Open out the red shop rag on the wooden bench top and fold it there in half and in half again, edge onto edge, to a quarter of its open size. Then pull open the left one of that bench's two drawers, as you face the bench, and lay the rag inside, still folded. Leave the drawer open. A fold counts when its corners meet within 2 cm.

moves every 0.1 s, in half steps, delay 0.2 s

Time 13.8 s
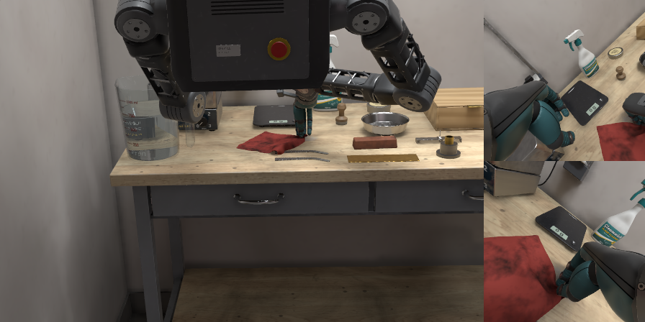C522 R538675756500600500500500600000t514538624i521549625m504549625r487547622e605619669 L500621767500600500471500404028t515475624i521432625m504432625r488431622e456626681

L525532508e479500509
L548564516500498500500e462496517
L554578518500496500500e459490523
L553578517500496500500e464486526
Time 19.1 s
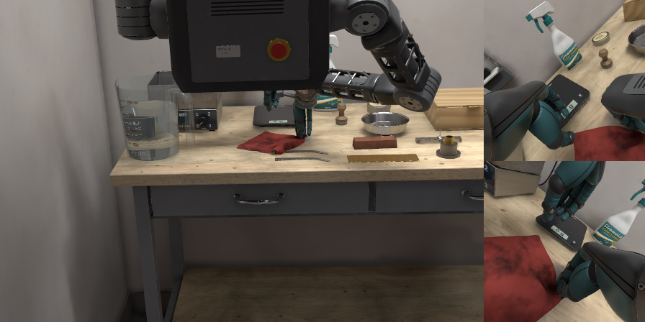C522 R538675756500600500500500600000t514538624i521549625m504549625r487547622e605619669 L515658774500600499465499406028t515475624i521432625m504432625r488431622e433567717

L497562501500508500500
L499554502500504500500
L499540502
L498530499
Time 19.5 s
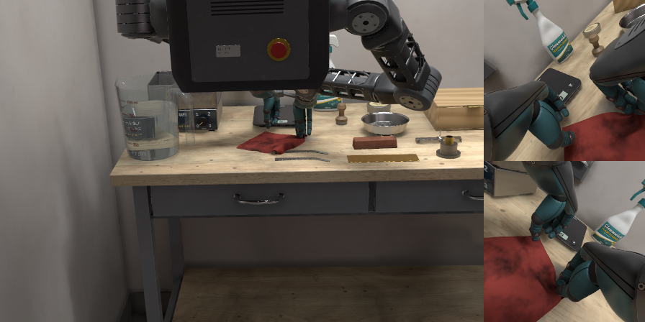C522 R538675756500600500500500600000t514538624i521549625m504549625r487547622e606618670 L514672775500600499459499409028t515475624i521432625m504432625r488431622e434578715

L500520500
L500516500e510504499
L500510500
Lt500498500r500504500
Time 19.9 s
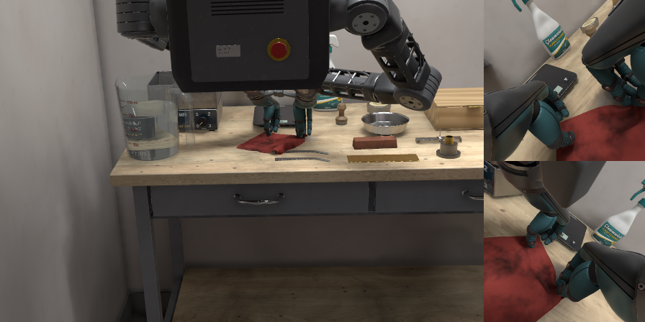C522 R538675756500600500500500600000t514538624i521549625m504549625r487547622e606618670 L514678775500600500459500409029t515476624i521432625m504432625r488431622e436583714

Lt501492499i500502500m500501500r500505500
Lt501485497i500506499m500503499
Lt502483496i500507498m500504499
Lt501489497m500504499r500502500
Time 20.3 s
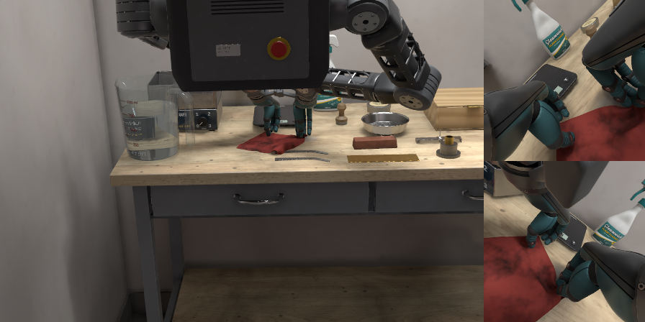C522 R538675756500600500500500600000t514538624i521549625m504549625r487547622e605618670 L514678775500600500459500409026t515474624i521433625m504432625r488435622e437582715

L497506494t500499500i500503500m500502500r500502500
L499494495r500502500
L498480496i500500501r500502500
L500468500500502500500t500500501i500502500m500502500r500502500
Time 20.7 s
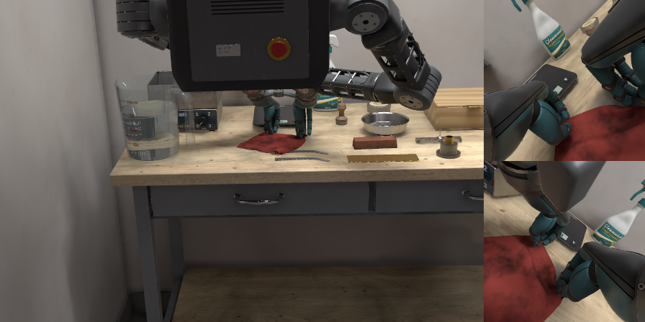C522 R538675756500600500500500600000t514538624i521549625m504549625r487547622e605618670 L514678775500600500459500409009t516462621i521438624m504436624r488437622e437582714

L499468502t500499500r500502500
L500480500t499502502i500501501m500503501r500505500
Lt499502502i500501501r500505500
Li500501501m500503501r500505500
